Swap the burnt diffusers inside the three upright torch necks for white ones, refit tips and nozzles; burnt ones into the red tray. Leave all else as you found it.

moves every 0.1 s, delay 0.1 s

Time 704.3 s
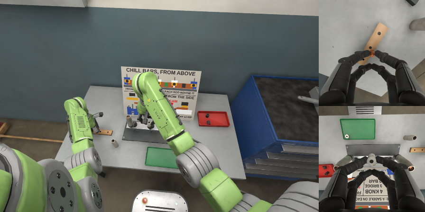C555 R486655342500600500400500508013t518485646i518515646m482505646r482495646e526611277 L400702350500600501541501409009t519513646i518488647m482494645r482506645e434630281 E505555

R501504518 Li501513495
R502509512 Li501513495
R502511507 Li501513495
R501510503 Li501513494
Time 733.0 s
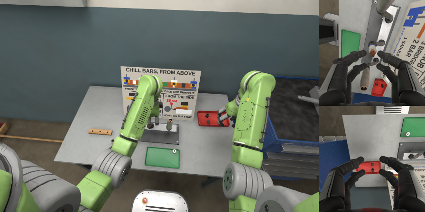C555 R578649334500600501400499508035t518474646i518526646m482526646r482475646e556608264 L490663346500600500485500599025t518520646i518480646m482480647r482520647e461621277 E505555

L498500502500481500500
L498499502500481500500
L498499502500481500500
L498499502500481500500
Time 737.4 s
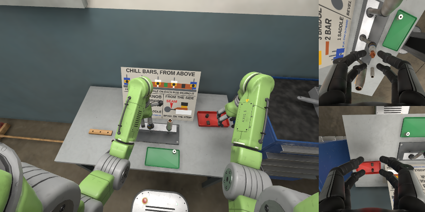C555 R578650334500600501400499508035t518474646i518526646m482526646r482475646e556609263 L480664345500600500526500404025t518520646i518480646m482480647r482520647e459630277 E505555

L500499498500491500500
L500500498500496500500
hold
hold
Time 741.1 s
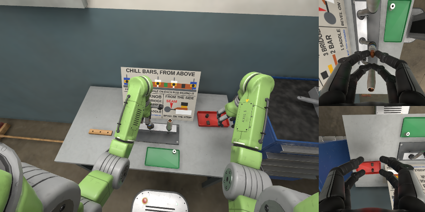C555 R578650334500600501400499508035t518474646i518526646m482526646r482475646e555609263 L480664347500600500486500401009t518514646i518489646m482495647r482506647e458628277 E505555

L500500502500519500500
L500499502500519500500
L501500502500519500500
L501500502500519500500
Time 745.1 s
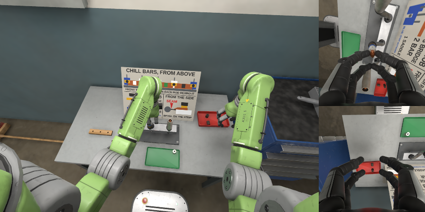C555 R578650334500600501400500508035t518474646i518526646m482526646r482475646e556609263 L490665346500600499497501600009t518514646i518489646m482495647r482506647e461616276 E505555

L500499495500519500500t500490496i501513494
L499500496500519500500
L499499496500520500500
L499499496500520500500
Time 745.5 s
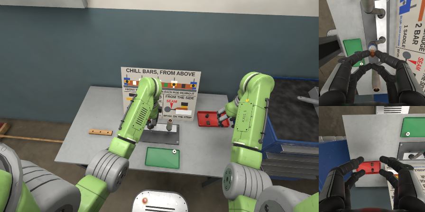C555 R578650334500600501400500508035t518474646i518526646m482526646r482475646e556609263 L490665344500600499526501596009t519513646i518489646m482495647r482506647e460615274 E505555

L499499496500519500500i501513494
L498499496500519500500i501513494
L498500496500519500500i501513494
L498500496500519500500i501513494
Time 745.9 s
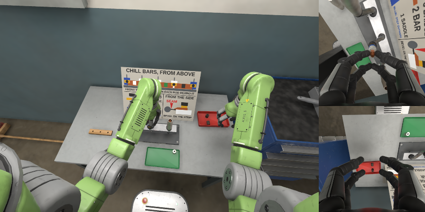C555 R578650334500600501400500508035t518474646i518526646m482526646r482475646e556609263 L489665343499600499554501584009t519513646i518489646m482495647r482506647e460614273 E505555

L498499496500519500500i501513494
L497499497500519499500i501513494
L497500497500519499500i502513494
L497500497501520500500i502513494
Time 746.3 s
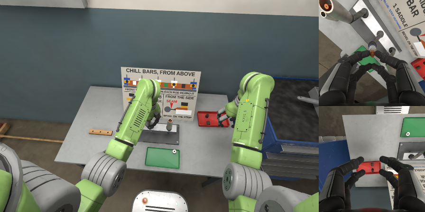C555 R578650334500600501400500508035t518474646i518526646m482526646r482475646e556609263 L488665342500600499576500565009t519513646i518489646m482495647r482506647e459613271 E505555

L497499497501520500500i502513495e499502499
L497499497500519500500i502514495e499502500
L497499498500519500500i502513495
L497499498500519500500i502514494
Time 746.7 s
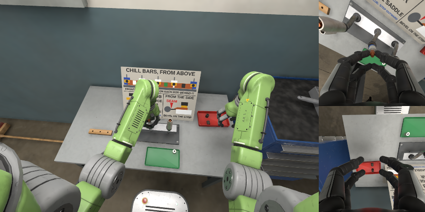C555 R578650334500600501400499508035t518474646i518526646m482526646r482475646e556609263 L486664341500600500592500540009t519513646i518488646m482495647r482506647e458612270 E505555

L497499498500519500500i502514494
Re500499501 L497500498500519500500i502514494e500503501
L497500499500519500500i502514494e500503501
L497499499500519500500i502514494
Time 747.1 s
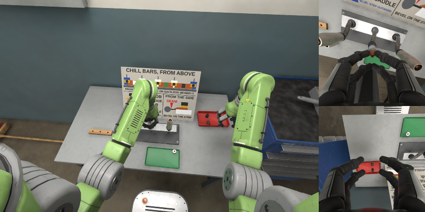C555 R578649334500600501400500508035t518474646i518526646m482526646r482475646e556608263 L485664341500600500599500512009t519513646i518488646m482495647r482506647e458612270 E505555

L497499499500519500500i502514494
L497500499500516500500i502514494
L498499499500511500500i502514494
Li502514494
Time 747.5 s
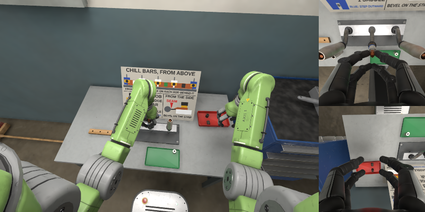C555 R578650334500600501400500508035t518474646i518526646m482526646r482475646e556608263 L484664341500600500599500484009t519513646i518488646m482495647r482506647e457611270 E505555

Li502514494
Li502514494
Li502514494
Li502514494
L499500499500501500500i503514494
Li503514494
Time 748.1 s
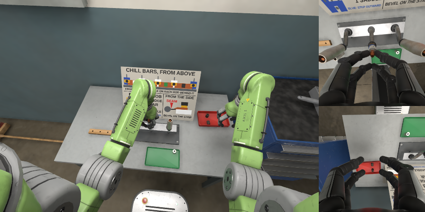C555 R578650334500600501400500508035t518474646i518526646m482526646r482475646e556608263 L484664341500600500598500480009t519513646i518488646m482495647r482506647e457611270 E505555

Li503514494
Lt500493497i502510496m500512494r500488494
Lt500498499i501504499m500504498r500496498
Lt500501500i500499500m500499500r500501500
Lt500501500i500499500m500499500r500501500
Lt500502500i500498500m500499500r500502500
Lt500502500i500498500m500498500r500502500
L500499499t500506500i500494500m500493500r500507500
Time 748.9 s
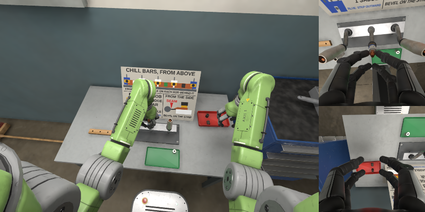C555 R578650334500600501400499508035t518474646i518526646m482526646r482475646e556608263 L483664341500600500598500479014t519516646i518486646m482493647r482508647e457611270 E505555

Li500494500m500488500r500512500
hold
Lt500500501e500508500
L500500499501499500500
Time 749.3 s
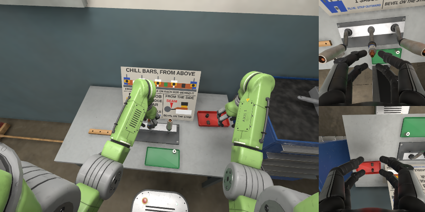C555 R578650334500600501400499508035t518474646i518526646m482526646r482475646e556608263 L484664341500600500598500479025t519521646i518480646m482482647r482519647e457610270 E505555

L500500499501496500500
L501500499500492500500
L502499499500486500500
L502499498500482500500
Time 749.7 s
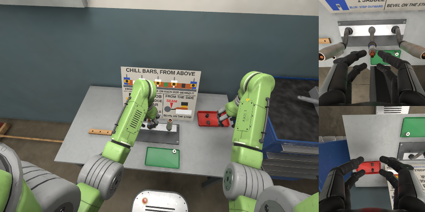C555 R578650334500600501400500508035t518474646i518526646m482526646r482475646e556608263 L484664341500600500599500488025t519520647i518480646m482480647r482520647e457612270 E505555

L502499499500481500500
L502499499500480500500
L503499500500480500500
L503499500500481500500
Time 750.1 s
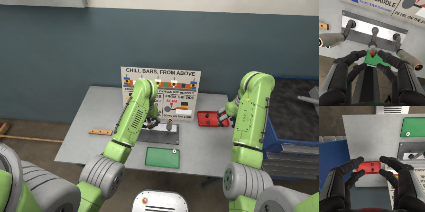C555 R578650334500600501400499508035t518474646i518526646m482526646r482475646e556608263 L485664341499600500598501518025t519520647i518480646m482480647r482520647e458613270 E505555

L503500499500481500500
L502499500500481500500
L502499500500481500500
L502499501500481500500
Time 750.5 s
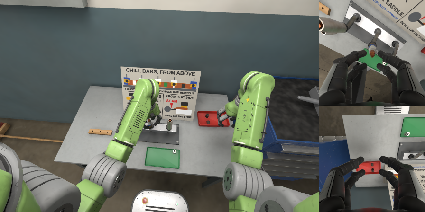C555 R578650334500600501400499508035t518474646i518526646m482526646r482475646e555608263 L487664342499600500589501546025t519520647i518480646m482480647r482520647e459615271 E505555

L502500501500481500500
L502500501501481500500
L502500501501481500500
L502499501500481499500
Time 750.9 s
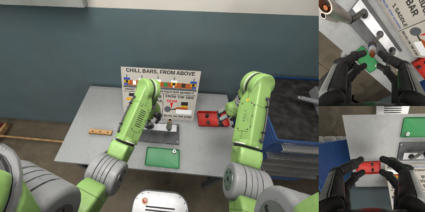C555 R578650334500600501400499508035t518474646i518526646m482526646r482475646e555608263 L488664342499600500572501569025t519520647i518480646m482480647r482520647e459616272 E505555

L502499501500480499500
L501500501500480500500
L501500501500481500500
L501499502500481500500
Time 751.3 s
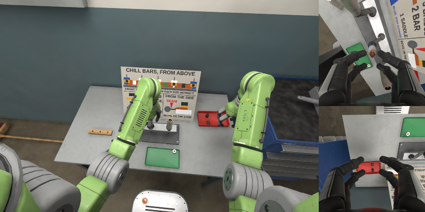C555 R578650334500600501400499508035t518474646i518526646m482526646r482475646e555608263 L489664343500600500548500588025t519520647i518480646m482480647r482520647e460618274 E505555

L501500502500481500500
L501499502500481500500
L500499502500481500500
L500499502500481500500
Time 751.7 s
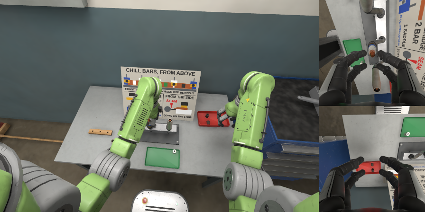C555 R578650334500600501400499508035t518474646i518526646m482526646r482475646e555608263 L490664345500600500520500598025t519520647i518480646m482480647r482520647e460619275 E505555

L500500502500481500500
L500500502500481500500
L499499503500480500500
L499499502500481500500
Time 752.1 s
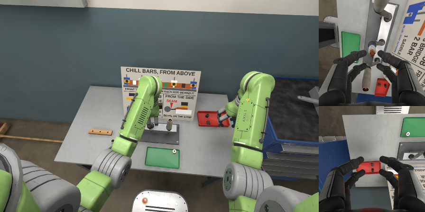C555 R578650334500600501400499508035t518474646i518526646m482526646r482475646e555608263 L490664346500600499491501600025t519520647i518480646m482480647r482520647e461620277 E505555

L499499502501481500500
L499500502500481500500
L498500502500481500500
L498500502500481500500
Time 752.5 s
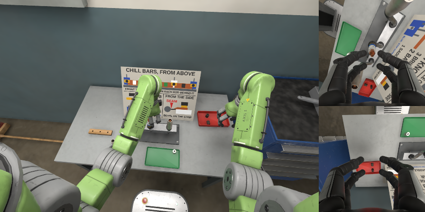C555 R578650334500600501400499508035t518474646i518526646m482526646r482475646e555608263 L490664348500600499462501593025t519520647i518480646m482480647r482520647e461621278 E505555

L498499502500481500500
L498499501500481500500
L498499501500481500500
L497499502500480500500
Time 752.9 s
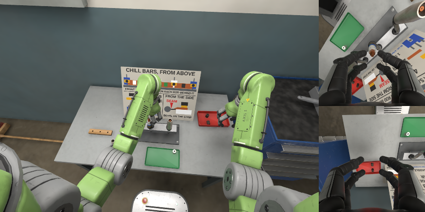C555 R578650334500600501400499508035t518474646i518526646m482526646r482475646e555608263 L489664349500600499437501578025t519520647i518480646m482480647r482520647e462623280 E505555

L497499502501480500500
L498499501500481500500
L498499501500481500500
L497500501500481500500
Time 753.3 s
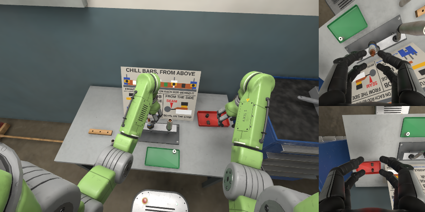C555 R578650334500600501400499508035t518474646i518526646m482526646r482475646e555608263 L488664350500600500417500556025t519520647i518480646m482480647r482520647e462624281 E505555

L497499500500481500500
L496499500500481500500
L496499500500481500500
L496500499500481500500e499499500
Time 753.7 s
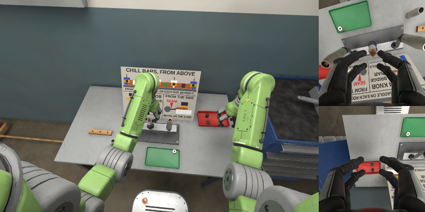C555 R578650334500600501400499508035t518474646i518526646m482526646r482475646e555608263 L487664351500600500404500529025t519520647i518480646m482480647r482520647e461625281 E505555

L496499500501481500500e499498500
L496499499500481500500
L496500499500481500500
L496499499500480500500e499499500
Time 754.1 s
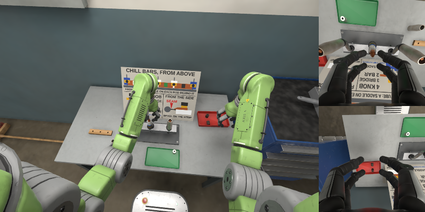C555 R578650334500600501400499508035t518474646i518526646m482526646r482475646e555609263 L485664351500600500400500500025t519520647i518480646m482480647r482520647e461625281 E505555

L497500499500480500500e499499500
L497500499500481500500e499500500
L496500498500481500500e499500499
L496499498500481500500e499500499
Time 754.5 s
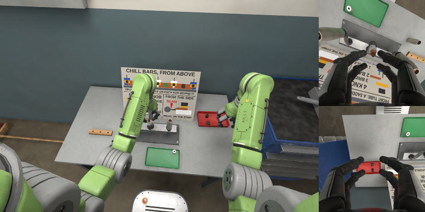C555 R578651334500600501400499508035t518474646i518526646m482526646r482475646e555609263 L484665351500600500404500470025t519520647i518480646m482480647r482520647e460626281 E505555

L497500498500481500500e499501499
L497499498500481500500e499501499
L497499497500481500500
L497499497500481500500
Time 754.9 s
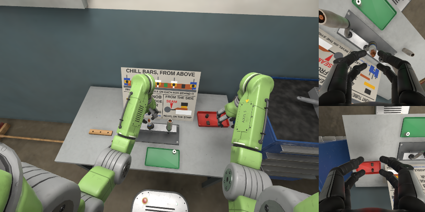C555 R578651334500600501400499508035t518474646i518526646m482526646r482475646e555609263 L483665350500600500417500444025t519520647i518480646m482480647r482520647e460626280 E505555

L497499497500481500500
L497499497500481500500
L497500497500481500500
L498499497500480500500
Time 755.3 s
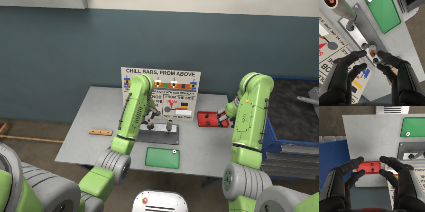C555 R578651334500600501400499508035t518474646i518526646m482526646r482475646e555609263 L481665349500600500437500422025t519520647i518480646m482480647r482520647e459628280 E505555

L498499497500480500500
L498500496500481500500
L498500496500481500500
L498500496500481500500
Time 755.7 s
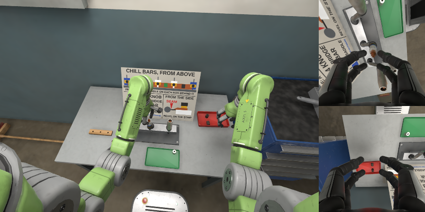C555 R578651334500600501400499508035t518474646i518526646m482526646r482475646e555609263 L481665348500600500463500407025t519520647i518480646m482480647r482520647e459629279 E505555

L498499497500481500500
L499499496500481500500
L499499496500481500500
L499499496500481500500
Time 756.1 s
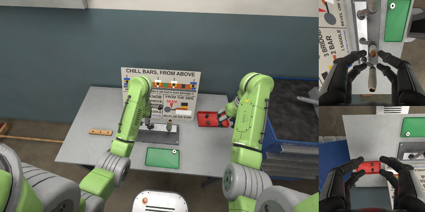C555 R578651334500600501400499508035t518474646i518526646m482526646r482475646e555609263 L480665347500600500492500400025t519520647i518480646m482480647r482520647e459631278 E505555

L499500496500481500500
L500500496500481500500
L501499497500481500500
L501499497500481500500
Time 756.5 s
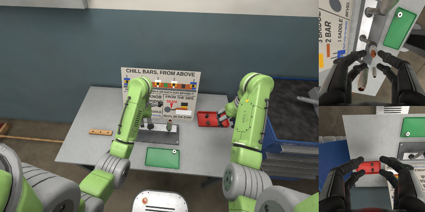C555 R578651334500600501400499508035t518474646i518526646m482526646r482475646e555609263 L480665346500600500521500402025t519520647i518480646m482480647r482520647e459631277 E505555

L500500497500485500500
L500500497500489500500
hold
hold
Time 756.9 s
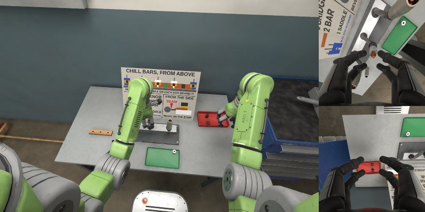C555 R578651334500600501400499508035t518474646i518526646m482526646r482475646e555609263 L481665345500600500541500409025t519520647i518480646m482480647r482520647e459631277 E505555

L499499499
hold
Le498488495
Le498488495
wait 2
L499499498
L499499497t500496500i500502501m500504500r500496500
L499500497t500497499i500503500m500504499r500496499
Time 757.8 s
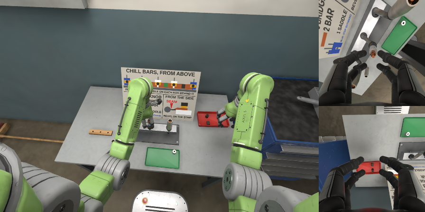C555 R578651334500600501400499508035t518474646i518526646m482526646r482475646e555609263 L480665345500600500540500409024t519520647i518480646m482480647r482520647e458631276 E505555

L500499497t500493498i500509498m500510497r500490497
L500499498t500499499i500502499m500502499r500498499
Lt500496499i500506498m500506498r500494498
Lt500493498i500511496m500510496r500490497
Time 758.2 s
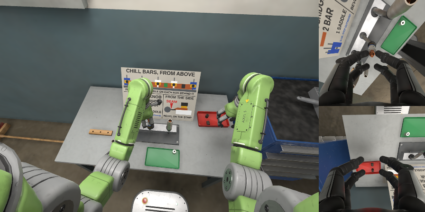C555 R578651334500600501400499508035t518474646i518526646m482526646r482475646e555609263 L480665344500600500540500409014t519515646i518485646m482487645r482513645e458631276 E505555

Lt500490496i500514494m500514494r500486494
Lm500510496r500490496
Lt500491497i500513495m500508497r500492497
hold
Lt500491497
Li500514495
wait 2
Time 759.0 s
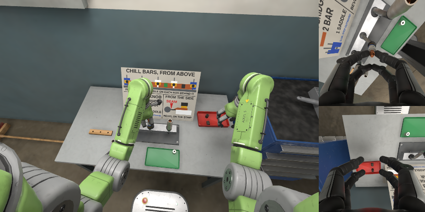C555 R578651334500600501400499508035t518474646i518526646m482526646r482475646e555609263 L480665344500600500540500409009t519512646i518488645m482494643r482506643e458631276 E505555

L499500499500504500500
L499500500500508500500
L499499501500513500500
L499499501501518500500
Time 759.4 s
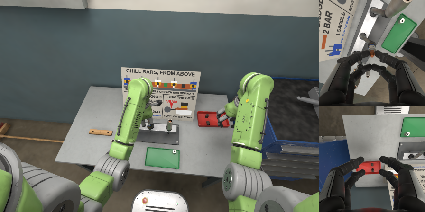C555 R578651334500600501400499508035t518474646i518526646m482526646r482475646e555609263 L480665345500600500533500405009t519513646i518488646m482494643r482506643e458630276 E505555

L499499502501520500500
L499499502500520500500
L500499502500519500500
L500500502500519500500
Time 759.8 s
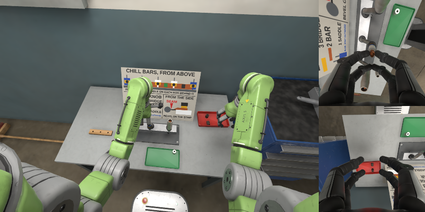C555 R578651334500600501400499508035t518474646i518526646m482526646r482475646e555609263 L480665346500600500504500400009t519513646i518488646m482494643r482506643e458629276 E505555

L500499502500519500500
L501499501500519500500
L501499501500519500500
L501499502500520500500
